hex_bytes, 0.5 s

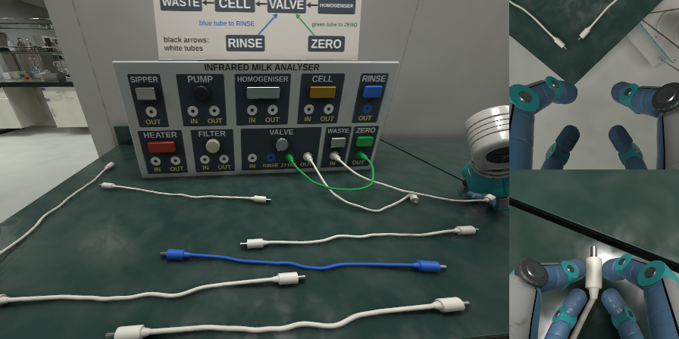R 505 246 383, 62 71 34, -10 50 -86, 22, tips 0 -18 123, 18 0 123, 0 18 123, -18 0 123. L -318 -70 137, 0 100 0, 100 0 8, 40, tips 0 27 123, 27 0 123, 0 -27 123, -27 0 123. Base. Head -5 26. Camera 268, 0 44 90, 100 0 0

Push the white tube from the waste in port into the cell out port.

7EA81981D800800800D1F800800800800800800800800800800800800800800800800800800ADA800800800800800800800800800800800800800800800800800
